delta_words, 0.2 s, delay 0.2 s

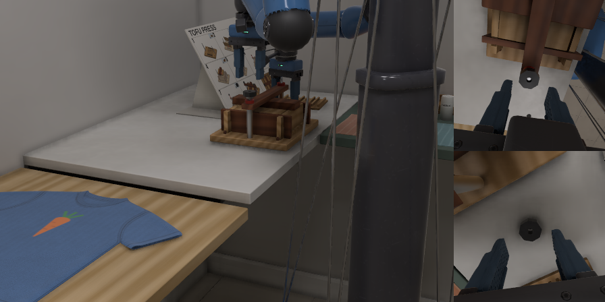R 172 453 1855, 0 100 0, -74 0 67, 58. L 53 313 1559, 0 100 0, 90 0 -44, 46. Base. Camera 506, 0 32 95, 100 1 0

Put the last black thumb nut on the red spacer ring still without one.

R left 3 down 21 near 2 cw 20 L right 0 tipaway 0 B500500500
